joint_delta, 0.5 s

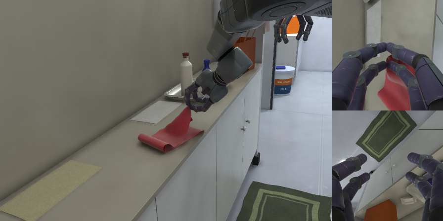R joints 95 30 -83 97 96 -99 -23, 644 -40 1123, 0 0 -100, 0 100 0, 79, tips 22 -49 176, 22 49 176, -22 49 176, -22 -49 176. L joints 63 113 -85 131 -148 34 -89, 517 490 956, 74 20 -64, -49 -49 -72, 0, tips 22 4 177, 22 -9 177, -22 -9 178, -22 9 178. Torso joints 676. Camera -434 884 1320, 89 -26 -36, -31 -95 -7

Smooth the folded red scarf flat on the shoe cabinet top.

R500500500500500500500501t500500500i500501500m500501500r500499500 L504534475468552363563500t500483491i500524488m500526487r500475487
